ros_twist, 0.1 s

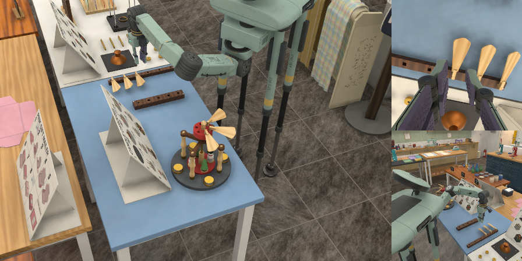R 465 -393 159, -1 -3 -100, 95 -31 -1, 23. Base. Camera 1786 846 1430, -59 -41 -70, -58 81 2

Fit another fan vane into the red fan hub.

twist: {linear: {x: -0.043, y: -0.100, z: -0.120}, angular: {x: 0.00, y: -0.01, z: -0.18}}
gripper: {position: 0.023}
cmd_vel: {linear: {x: 0.000, y: 0.000}, angular: {z: 0.00}}
